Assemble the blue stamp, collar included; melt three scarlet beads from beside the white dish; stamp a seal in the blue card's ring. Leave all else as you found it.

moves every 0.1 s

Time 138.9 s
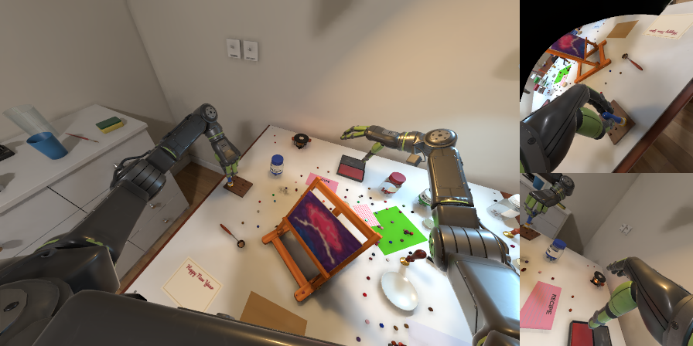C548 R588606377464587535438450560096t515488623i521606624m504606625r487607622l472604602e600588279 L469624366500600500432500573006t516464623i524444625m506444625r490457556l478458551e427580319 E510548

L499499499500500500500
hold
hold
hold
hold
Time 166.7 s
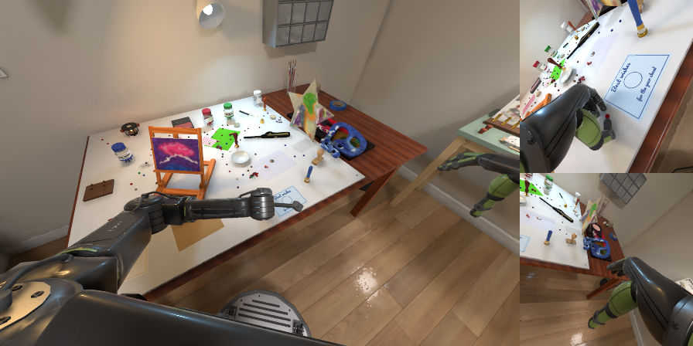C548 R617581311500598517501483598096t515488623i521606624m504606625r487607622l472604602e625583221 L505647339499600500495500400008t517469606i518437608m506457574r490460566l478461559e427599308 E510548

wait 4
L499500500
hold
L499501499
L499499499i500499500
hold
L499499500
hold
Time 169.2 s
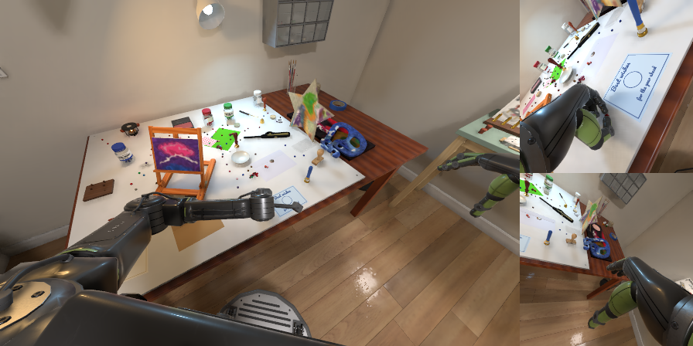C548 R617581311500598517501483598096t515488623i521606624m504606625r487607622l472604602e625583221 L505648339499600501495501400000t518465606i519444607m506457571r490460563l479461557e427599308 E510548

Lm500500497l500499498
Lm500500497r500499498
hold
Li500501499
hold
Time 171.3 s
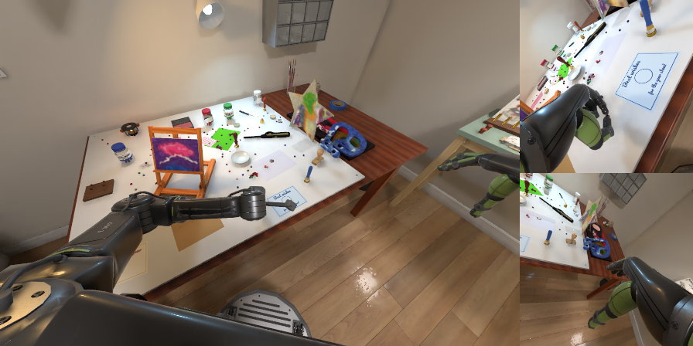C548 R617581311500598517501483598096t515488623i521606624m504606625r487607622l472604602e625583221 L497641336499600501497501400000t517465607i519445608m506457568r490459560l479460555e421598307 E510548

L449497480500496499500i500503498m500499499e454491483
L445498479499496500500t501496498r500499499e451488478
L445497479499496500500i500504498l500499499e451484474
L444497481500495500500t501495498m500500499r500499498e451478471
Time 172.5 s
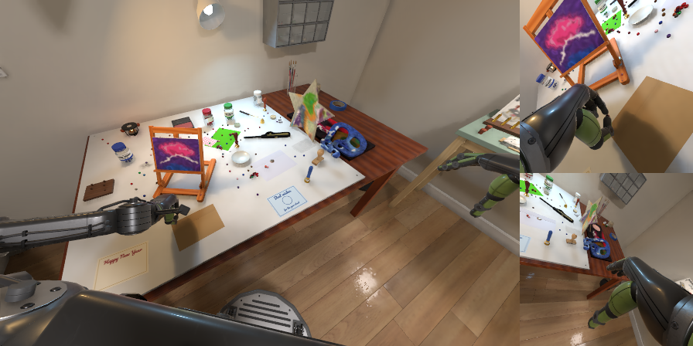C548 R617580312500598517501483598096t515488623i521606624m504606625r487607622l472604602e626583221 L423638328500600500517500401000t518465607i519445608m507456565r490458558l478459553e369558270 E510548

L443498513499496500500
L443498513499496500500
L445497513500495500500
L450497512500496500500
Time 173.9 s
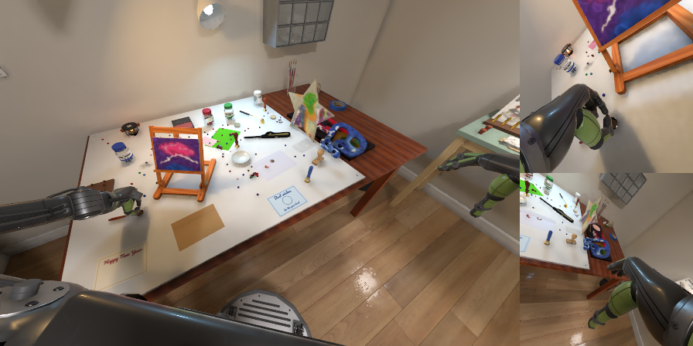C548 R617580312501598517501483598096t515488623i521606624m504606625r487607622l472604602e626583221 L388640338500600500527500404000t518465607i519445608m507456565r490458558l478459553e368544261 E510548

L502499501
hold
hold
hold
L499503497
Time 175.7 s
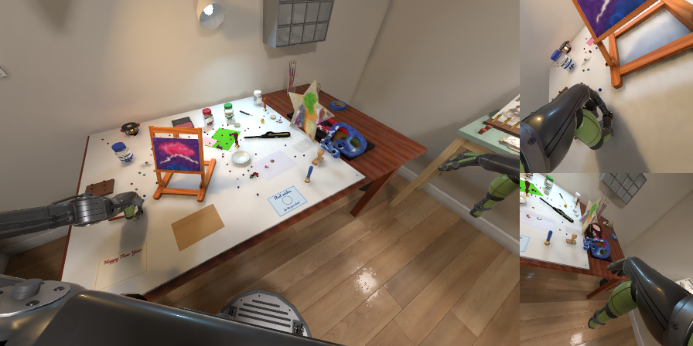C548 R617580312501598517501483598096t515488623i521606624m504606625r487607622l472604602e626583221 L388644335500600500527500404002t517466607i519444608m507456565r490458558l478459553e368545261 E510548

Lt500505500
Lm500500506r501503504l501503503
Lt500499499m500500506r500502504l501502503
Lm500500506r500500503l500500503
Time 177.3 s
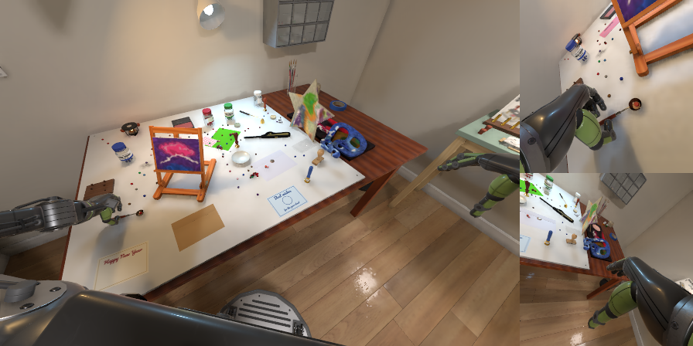C548 R617580312501598517501483598096t515488623i521606624m504606625r487607622l472604602e626583221 L373641331500600500531500405010t517471607i518435608m507457575r490460566l479461560e368539256 E510548

hold
hold
L500500501500501500500
L501502502500502500500
L501504502500503500500
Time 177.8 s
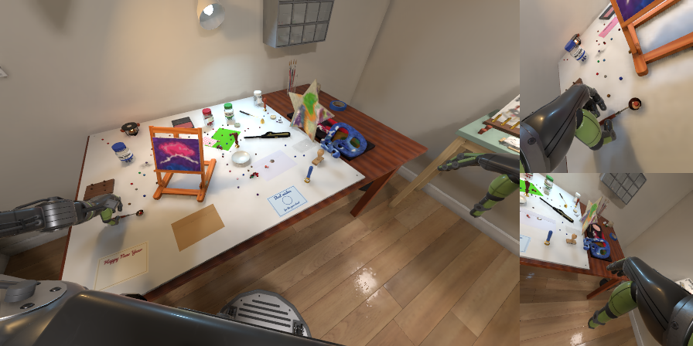C548 R617580312501598517501483598096t515488623i521606624m504606625r487607622l472604602e626583221 L374641331500600500530500404010t517471607i518435608m507457574r490460566l479461560e368539256 E510548

L500505502500504500500
L500505502500504500500
L501505502
L500505501
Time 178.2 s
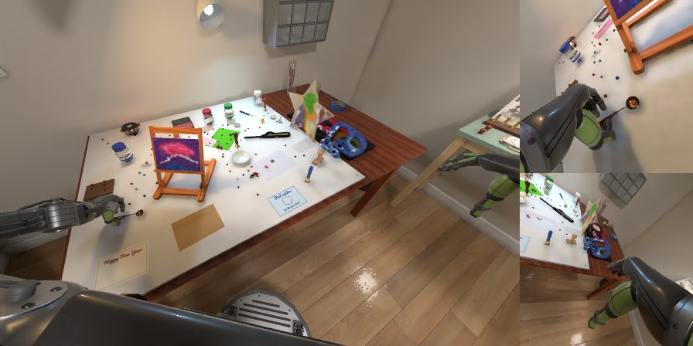C548 R617580312501598517501483598096t515488623i521606624m504606625r487607622l472604602e626583221 L374644332500600500525500403010t517471607i518435608m507457574r490460566l479461560e367541257 E510548

L500504501
L501504500
L501503500
L500502500
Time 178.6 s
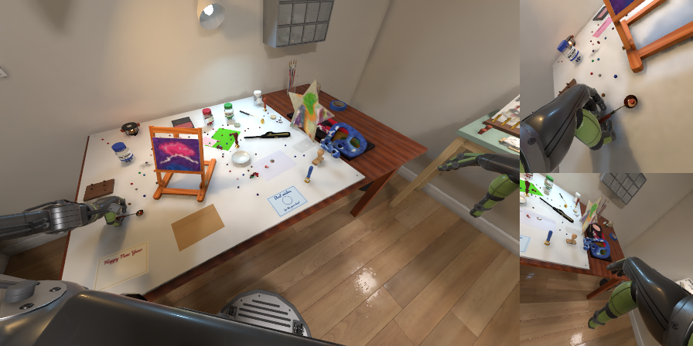C548 R617580312501598517501483598096t515488623i521606624m504606625r487607622l472604602e626583221 L374646332500600500525500403010t517471607i518435608m507457575r490460566l479461560e367542258 E510548

L500501500
L500501500
L500501500
L501501500
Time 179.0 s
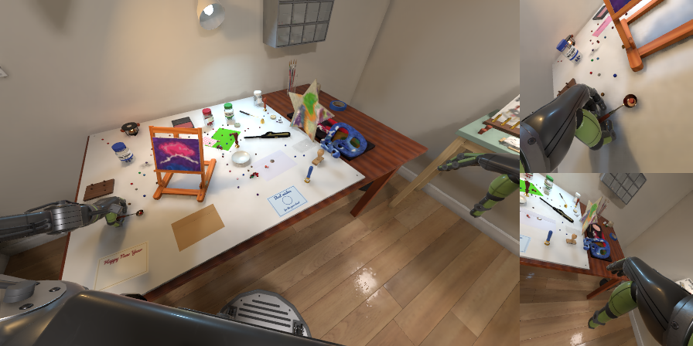C548 R617580312501598517501483598096t515488623i521606624m504606625r487607622l472604602e626583221 L373647332500600500525500403010t517471607i518435608m507457574r490460566l479461560e367543258 E510548

L501501500
L500501500
hold
L500501500
hold
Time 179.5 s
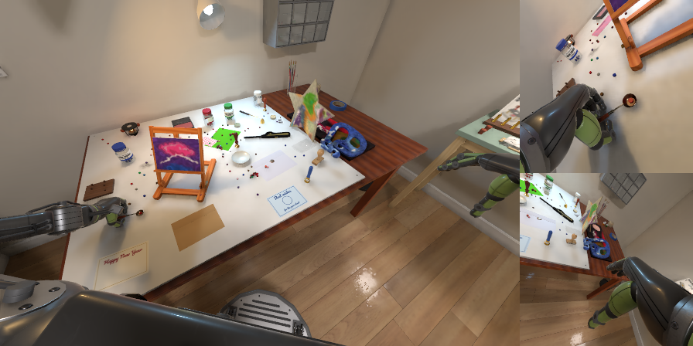C548 R617580312501598517501483598096t515488623i521606624m504606625r487607622l472604602e626583221 L373647332500600500525500403010t517471607i518436608m507457574r490460566l479461560e367544259 E510548

L500499500
hold
hold
Li499500500
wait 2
L499499500t500498500i500502500
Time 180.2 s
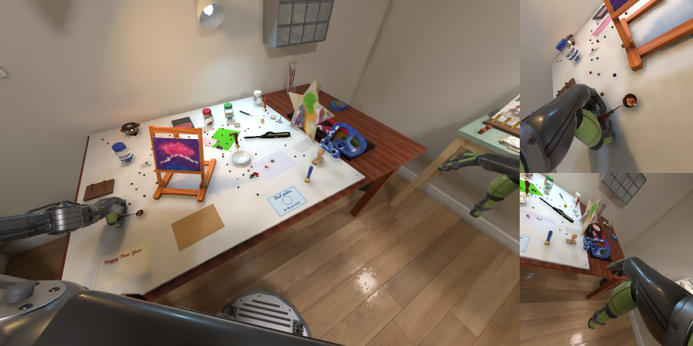C548 R617580312501598517501483598096t515488623i521606624m504606625r487607622l472604602e626583221 L373647332500600500525500403010t517471607i518436608m507457574r490460566l479461560e367544259 E510548

L497499499t500495500i501505500
hold
Li501505500
Lt500498500i500505500
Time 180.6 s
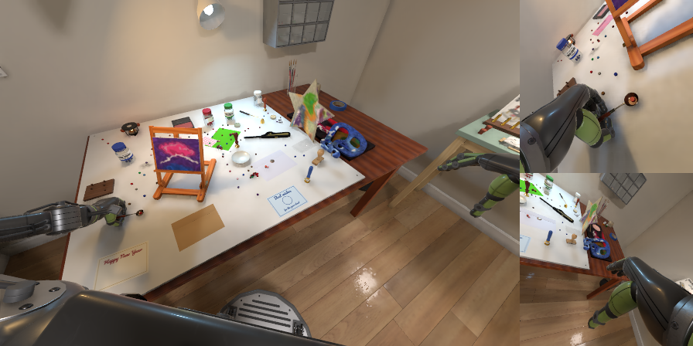C548 R617580312501598517501483598096t515488623i521606624m504606625r487607622l472604602e626583221 L373647332500600500525500403002t518466607i519441608m507457574r490460566l479461560e367543258 E510548

Li500505500
Lt500503500i500505500
Li501505500
Lt500499499i500501499
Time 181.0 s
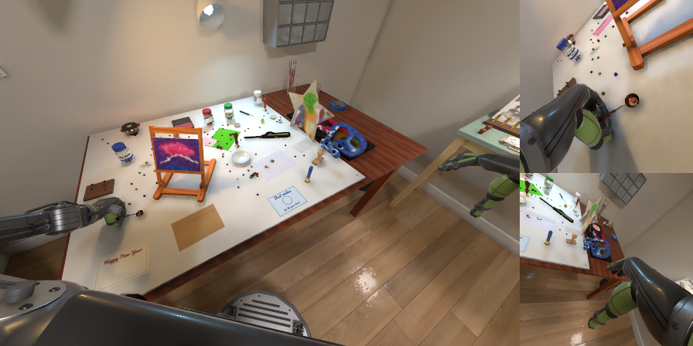C548 R617580312501598517501483598096t515488623i521606624m504606625r487607622l472604602e626583221 L373647332500600500525500403002t517468607i519447608m507457574r490460566l479461560e367543258 E510548

Lt501495498i501502498m500500498r500500498l500500498
Lt501493497i501503497m500500497r500500497
Lt501495498l501500497
Lt500495498i500505497m500500497r500500497
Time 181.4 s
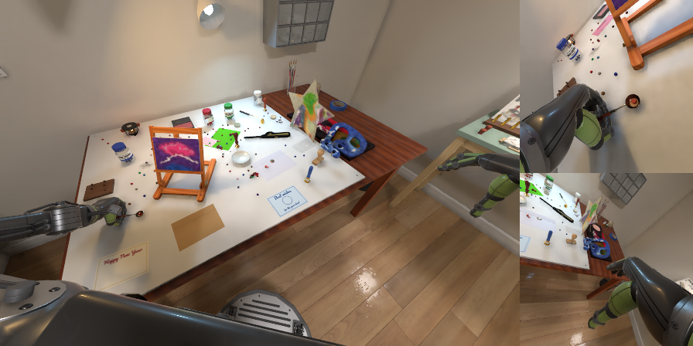C548 R617580312501598517501483598096t515488623i521606624m504606625r487607622l472604602e626583221 L373647332500600500525500403000t518465606i520446607m507457572r490460564l479461557e367543258 E510548

Lm500500497r500500497l501500498
L500498500i501505498m500500497l500500498
L501493500m500500497r500500497l500500498
L501488500m500500497l500500498
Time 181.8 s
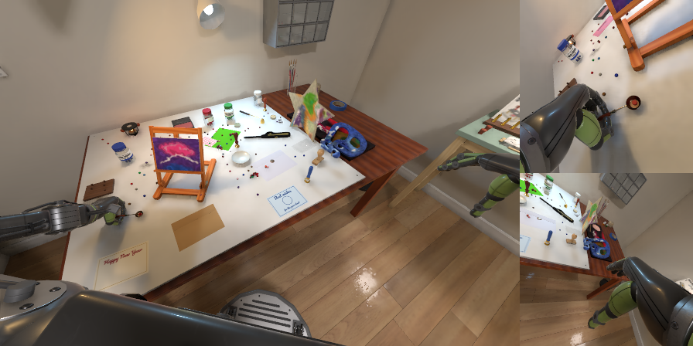C548 R617580312501598517501483598096t515488623i521606624m504606625r487607622l472604602e626583221 L373645332500600500525500403000t517465606i520447608m507457568r490460560l479461555e367543258 E510548

L500486500
L499486501m500500497r500499497l500499498
L497483508500496500500
L493480516500491500500
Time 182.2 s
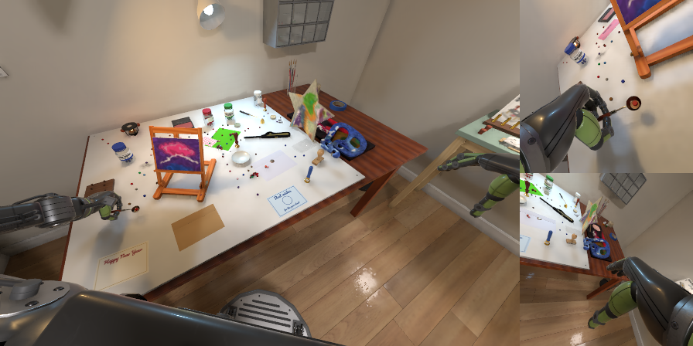C548 R617580312501598517501483598096t515488623i521606624m504606625r487607622l472604602e626583221 L372640333500600501527500404000t517465606i520447608m507457565r490459558l479460553e368539257 E510548

L487476528500486500500m500499498r500499499l500499499
L482473538500481500500
L481472542499478500500
L481471543500477501500m500499499r499499499l500499499
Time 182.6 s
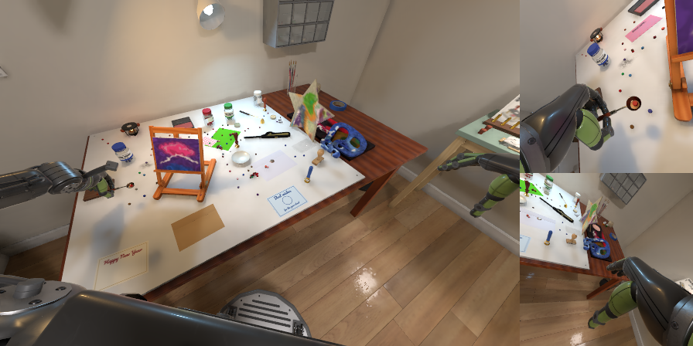C548 R617580312501598517501483598096t515488623i521606624m504606625r487607622l472604602e626583221 L365629348500600500551500414000t517465606i520447608m507456563r490459557l478459552e368543262 E510548

L481471543500477501500
L480470543500477501500
L481471543500478501500
L481472542500478501500
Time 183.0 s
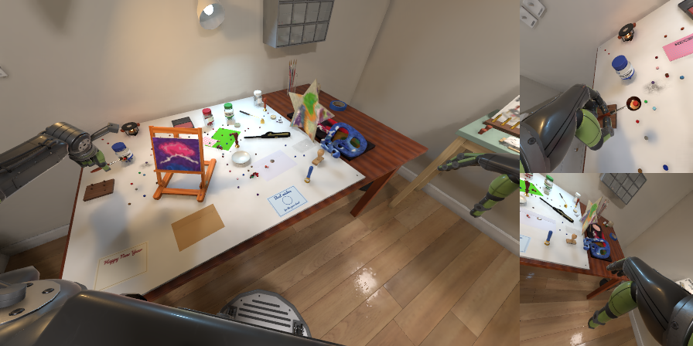C548 R617580312501598517501483598096t515488623i521606624m504606625r487607622l472604602e626583221 L356615370500600499579499439000t517465606i520447608m507455562r490458556l478458551e372560275 E510548

L484474538500480501500
L487477532501483501500
L489481525501487502500
L492486517500490502500
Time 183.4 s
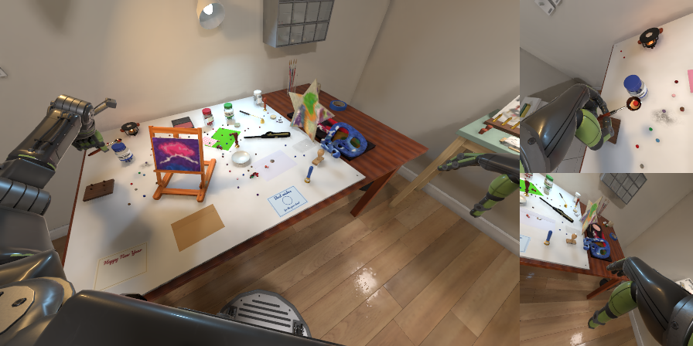C548 R617581311501598517501483598096t515488623i521606624m504606625r487607622l472604602e626583220 L351607382501600499591499459000t517465606i520447608m507455562r490458556l478458551e384567295 E510548

L495491509
hold
hold
hold
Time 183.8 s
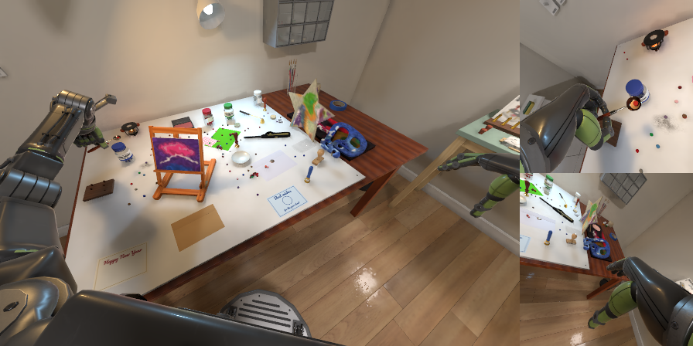C548 R617580311501598517501483598096t515488623i521606624m504606625r487607622l472604602e626583221 L350606384500600499592500461000t517465606i520447608m507455562r490458556l478458551e387566299 E510548

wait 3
L500498499
hold
L500498498
hold
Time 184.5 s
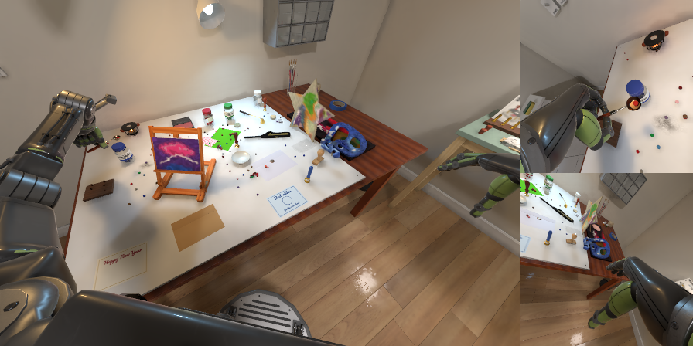C548 R617581311501598517501483598096t515488623i521606624m504606625r487607622l472604602e626583221 L350606384500600499592500461000t517465606i520447608m507455562r490458556l478458551e387566299 E510548

hold
B502502500
B508508500
Lt502495498r500499499 B516516500
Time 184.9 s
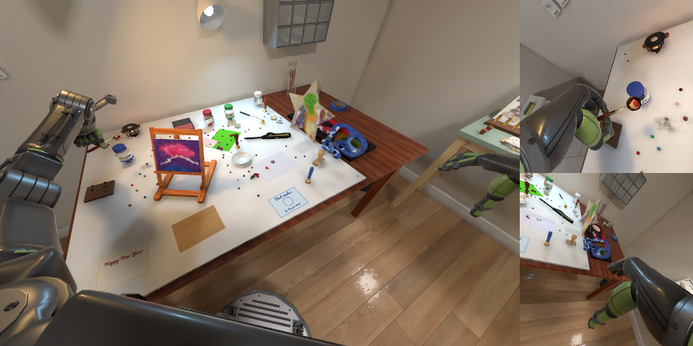C548 R617581312500598518501482598096t515488623i521606624m504606625r487607622l472604602e625583222 L349605384499600500592500461000t517465606i520447608m507455562r490458556l478458551e386566300 E510548

B524524500
B531531500
B537537500
B542541500
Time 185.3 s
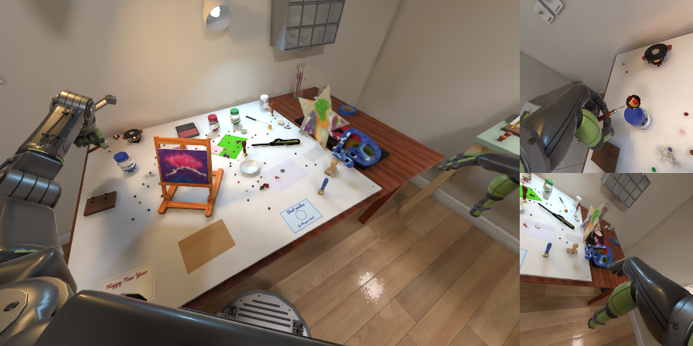C548 R617580312500598518501482598096t515488623i521606624m504606625r487607622l472604602e625583221 L349606384500600500592500461000t518465606i520447608m507455562r490457556l478458551e387566300 E510548

B545544500
B546546500
B546546500
B545544500
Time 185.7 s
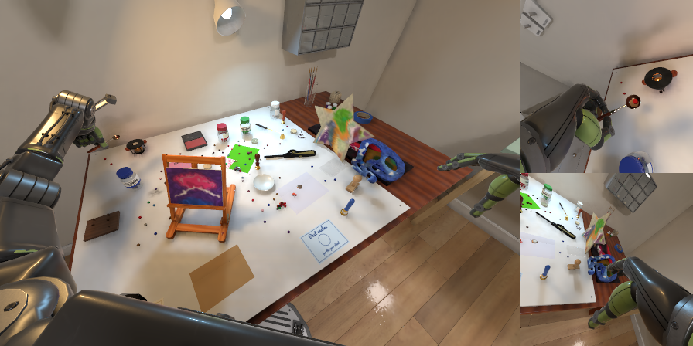C548 R617581311501599517501483598096t515488623i521606624m504606625r487607622l472604602e628583217 L350606384500600499592500461000t518465606i520447608m507455562r490457556l478458551e389566296 E510548

B541540500
B536536500
B530530500
B524523500
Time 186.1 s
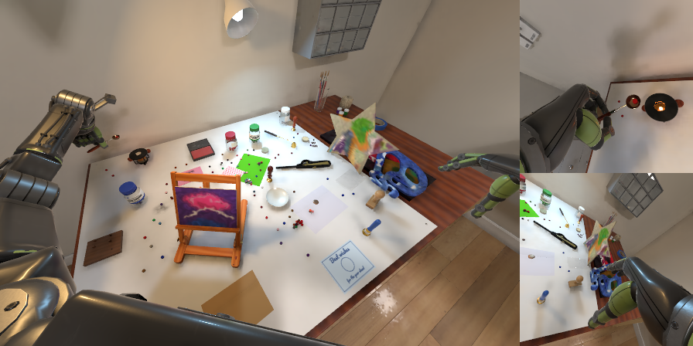C548 R618580311501599517501483599096t515488623i521606624m504606625r487607622l472604602e627583218 L350606383500600499592500461000t518465606i520447608m507455562r490457556l478458551e388566296 E510548

B516515500
B507507500
hold
hold
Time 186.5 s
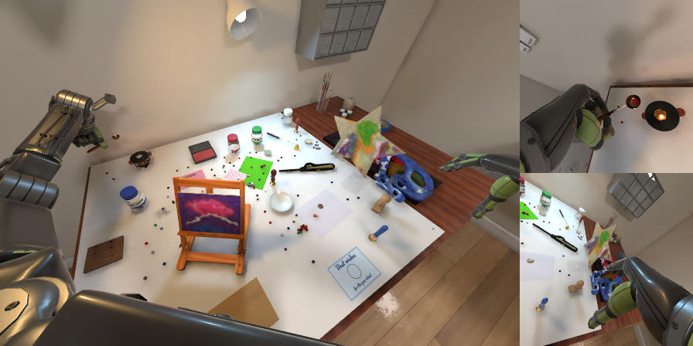C548 R618580311500598517501483598096t515488623i521606624m504606625r487607622l472604602e626583220 L350605383500600499592500461000t518465606i520447608m507455562r490457556l478458551e387566298 E510548

hold
hold
hold
hold
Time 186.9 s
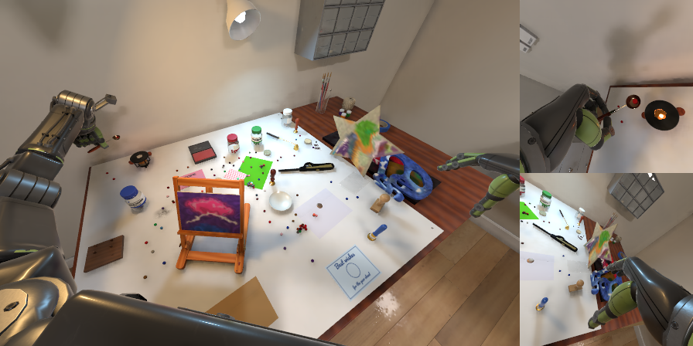C548 R617581311501598517501483598096t515488623i521606624m504606625r487607622l472604602e626583221 L350606384500600499592500461000t518465606i520447608m507455562r490457556l478458551e387566299 E510548

hold
hold
L505511502500498500500
L509524505500497500500
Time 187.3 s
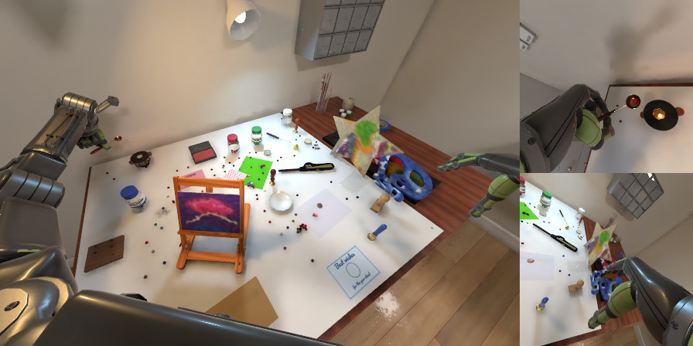C548 R617581312501598517501483598096t515488623i521606624m504606625r487607622l472604602e626583221 L351609385500600499593500463000t518465606i520447608m507455562r490457556l478458551e388567300 E510548

L511531507500496500500
L509531507500496499500
L509530506500496499500
L508527504500497500500
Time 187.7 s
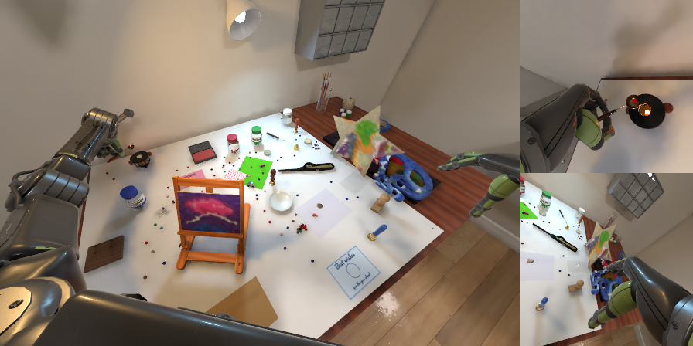C548 R617580311501598517501483598096t515488623i521606624m504606625r487607622l472604602e626583220 L355623388501600499595499469000t518465606i520447608m507455562r490457556l478458551e394571304 E510548

L505522502
L502517501500499500500
R500499499 L501514500
L501512500
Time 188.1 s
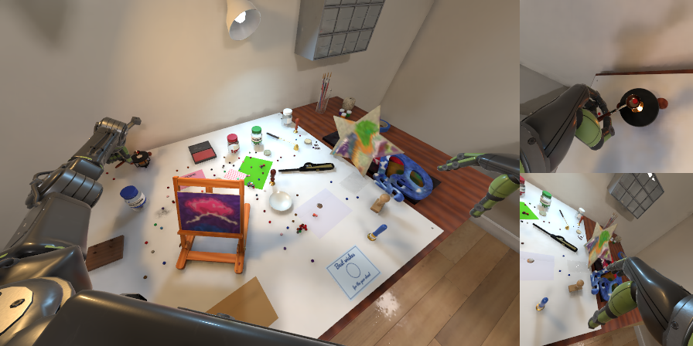C548 R617581311501598517501483598096t515488623i521606624m504606625r487607622l472604602e626583221 L356631388501600499595498470000t518465606i520447608m507455562r490457556l478458551e398574307 E510548

L500507498
hold
hold
hold
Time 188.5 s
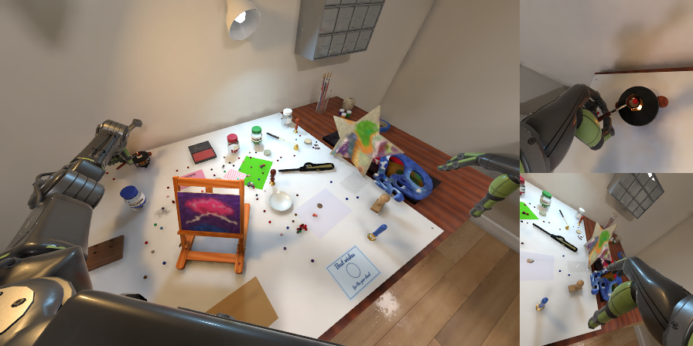C548 R617580311501598517501483598096t515488623i521606624m504606625r487607622l472604602e626583221 L356633388501600499595499470000t518465606i520447608m507455562r490457556l478458551e399575307 E510548

L499504500499500500500
L499508500497500500500
L500507500
L500503499
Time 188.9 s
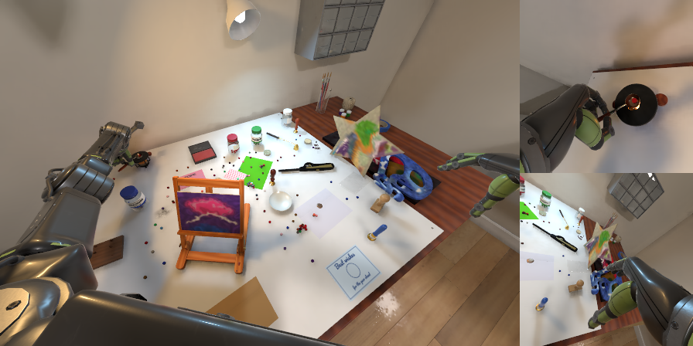C548 R617581311501598517501483598096t515488623i521606624m504606625r487607622l472604602e626583220 L355636388501600496595498470000t518465606i520447608m507455562r490457556l478458551e403574310 E510548

hold
hold
L500499499
hold
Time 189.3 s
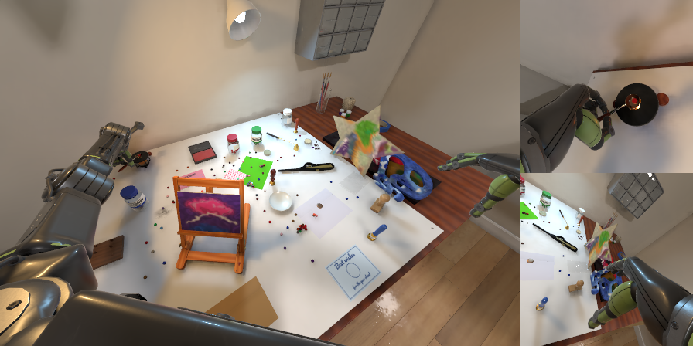C548 R617580311501598517501483598096t515488623i521606624m504606625r487607622l472604602e626583221 L355636388501600496595498470000t518465606i520447608m507455562r490457556l478458551e403574310 E510548

Lt500496499i500504498
Lt500499499i500501499
Lt500501500i500499500
Lt500504501i500497500
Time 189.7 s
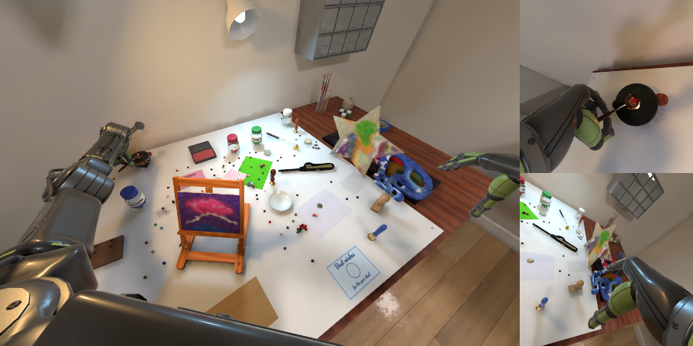C548 R617581311500598517501483598096t515488623i521606624m504606625r487607622l472604602e626583221 L355636388501600496595498470000t518465606i519446608m507455562r490457556l478458551e403574310 E510548

Lt500506501i500495500
Lt500510500i499487500m500501505r500502504l500502503
Lt500505500i499489500m500502507r500501503l500501503
Li498493500m500502508r500502507l501502506
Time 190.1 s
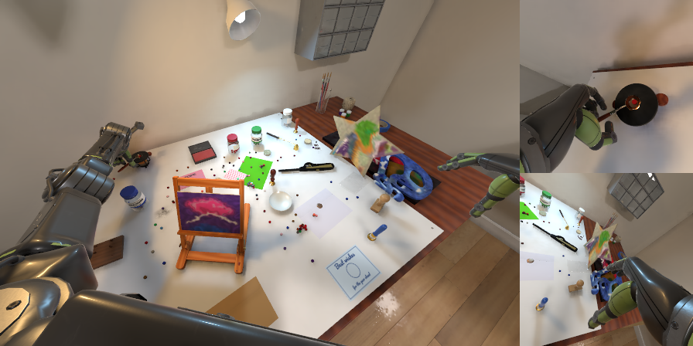C548 R617581311501598517501483598096t515488623i521606624m504606625r487607622l472604602e626583221 L355636388501600496595498470014t518474607i518434608m507457568r490459559l478459553e403574310 E510548

Lt500499500m500500506r500501504l501501503
Lm500500505l501502504
Lr500500502l501501503
Lr500500502
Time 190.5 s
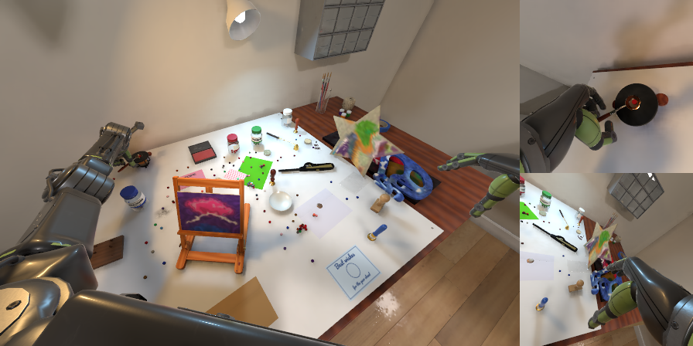C548 R617581311501598517501483598096t515488623i521606624m504606625r487607622l472604602e626583221 L355636388501600496595498470014t518473607i517433608m507457574r490460563l479461558e403574310 E510548

Lr500500502
L500498499t499498500r500500502l500500501
L500493499t500497499i501503499r500500501
L500487499t500497500i500503500r500500501
L498484497t500498499i500502499
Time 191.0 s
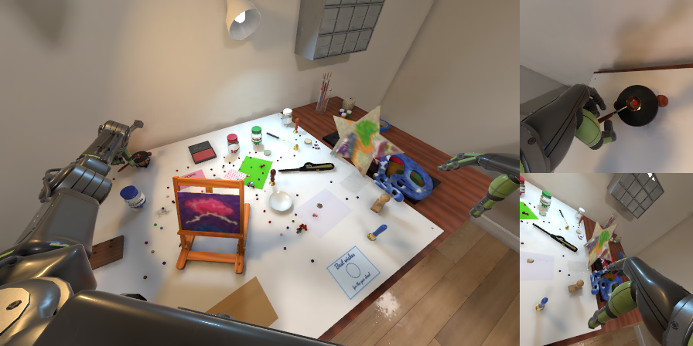C548 R617581311501598517501483598096t515488623i521606624m504606625r487607622l472604602e626583220 L355633388501600496595498470010t518471606i518435607m507457574r490460565l479461559e402574310 E510548

L494485495502503499500t500499500i500501500r500500501
L487490491505507497500i500502499
L480496486507511496500t500501501i500499501
L476498484508514496500i500500501
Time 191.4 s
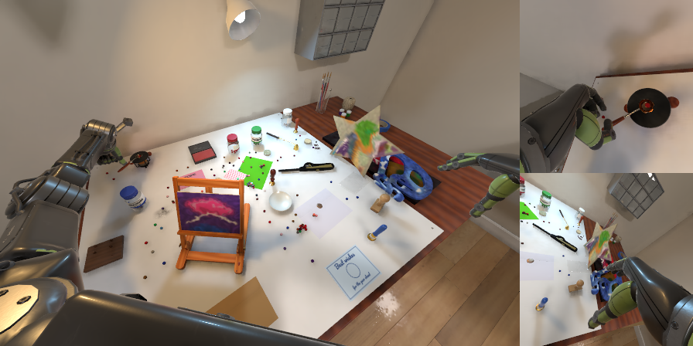C548 R617581311500598517501483598096t515488623i521606624m504606625r487607622l472604602e625583220 L351629386503600501593497463008t517470606i518437607m507457574r490460566l479461559e391575300 E510548

L476499484509514496500
L477500484509513496500
L479502486508513497500e482494475
L484509489506510497500
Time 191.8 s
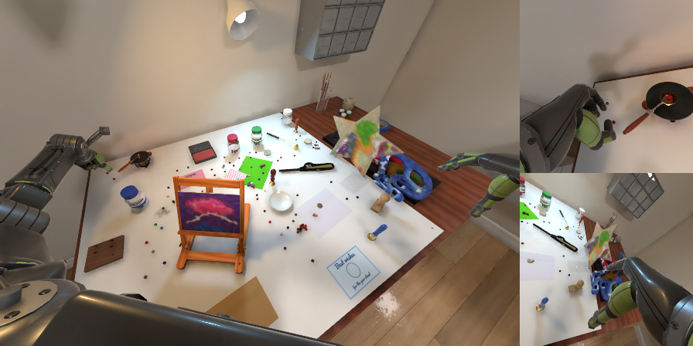C548 R617580312500598517501483598096t515488623i521606624m504606625r487607622l472604602e626583221 L341630380510599513582499442010t517471607i518436608m507457574r490460566l479461559e381574288 E510548

L489516492504506498500
L495520496502503499500
L499520498501501500500
L501519499
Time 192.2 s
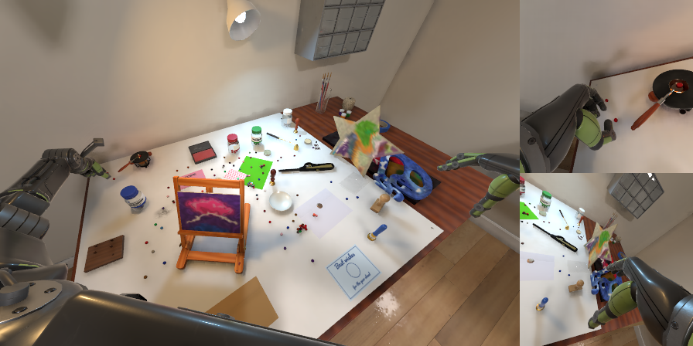C548 R617580312501598517501483598096t515488623i521606624m504606625r487607622l472604602e626583221 L338637378513598515578499438010t517471607i518436608m507457574r490460566l479461559e382577287 E510548

L501518499
L500510499
L501502500
hold
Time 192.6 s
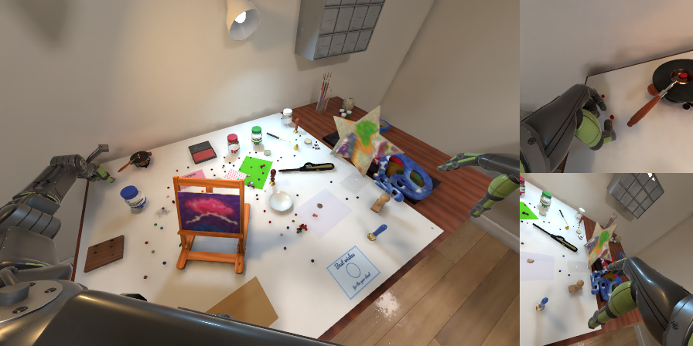C548 R617581312501598517501483598096t515488623i521606624m504606625r487607622l472604602e626583221 L338643378513598516578500438010t517471607i518436608m507457574r490460566l479461559e384579288 E510548

hold
L500499499
L500501500
L501503502
L502503503
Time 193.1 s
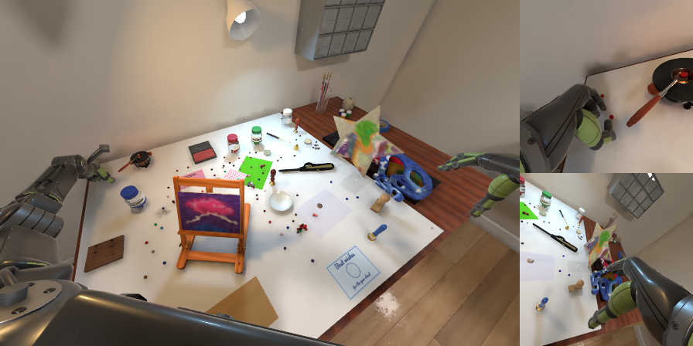C548 R617581312501598517501483598096t515488623i521606624m504606625r487607622l472604602e626583221 L338644378513598516578500438010t517471607i518436608m507457574r490460566l479461559e385579290 E510548

L502504502
L501504501
L500504501501501500500
L500503500
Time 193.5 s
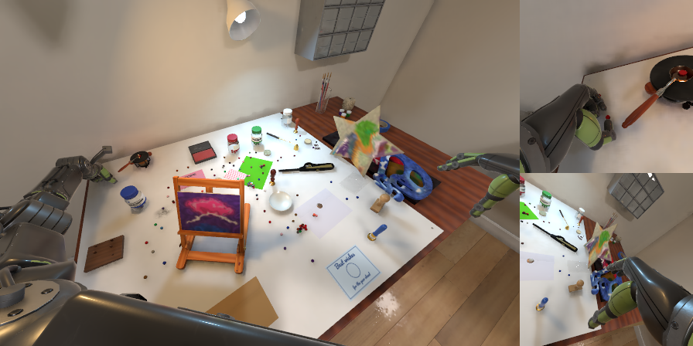C548 R617581312501598517501483598096t515488623i521606624m504606625r487607622l472604602e626583221 L338646380513598516578500437010t517471607i518436608m507457574r490460566l479461559e387580292 E510548

L500501499500500500500
L500500499
L501501499t500499500
hold
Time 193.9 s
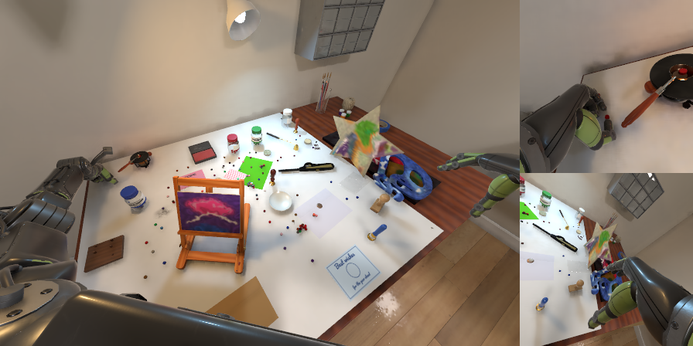C548 R617581312501598517501483598096t515488623i521606624m504606625r487607622l472604602e626583221 L338647380513598516578500437009t518470606i518436608m507457574r490460566l479461559e387581292 E510548

L500499499
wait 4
Li500499500
Lt500495500i501505500
L501499499
hold
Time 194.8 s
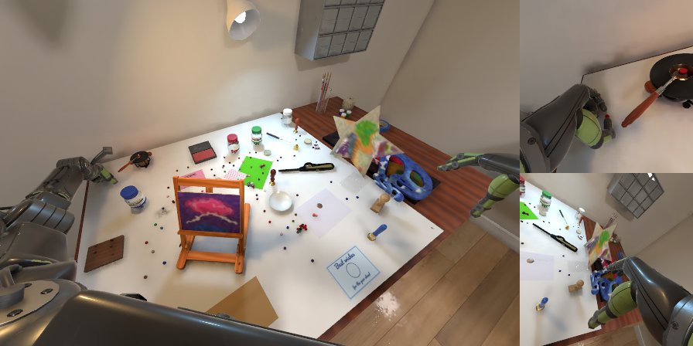C548 R617581312501598517501483598096t515488623i521606624m504606625r487607622l472604602e626583221 L338647379513598516578500437004t518467607i518439608m507457574r490460566l479461559e387581292 E510548

L501499499i500505500
Li500505500
Lt500499500i500505500
Lt500502500i500501500
